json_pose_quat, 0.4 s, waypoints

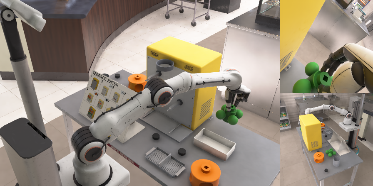R 891 -204 176, 1 -2 -100, 100 8 1, 34, tips 21 38 176, 35 93 178, 8 95 177, -14 61 79, -31 60 72. Base. Camera -384 -728 1135, 59 58 -56, 69 -72 -1
{"arm": {"position": [0.891, -0.204, 0.176], "rotation": [0.010, 0.677, 0.736, -0.004], "gripper": 0.034, "thumb": [0.021, 0.038, 0.176], "index": [0.035, 0.093, 0.178], "middle": [0.008, 0.095, 0.177], "ring": [-0.014, 0.061, 0.079], "little": [-0.031, 0.060, 0.072]}, "base": [0.000, 0.000, 0.000]}

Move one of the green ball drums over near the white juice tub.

{"arm": {"position": [0.891, -0.187, 0.106], "rotation": [0.000, 0.668, 0.744, -0.002], "gripper": 0.020, "thumb": [0.026, 0.076, 0.163], "index": [0.031, 0.074, 0.172], "middle": [0.008, 0.082, 0.172], "ring": [-0.015, 0.060, 0.079]}}
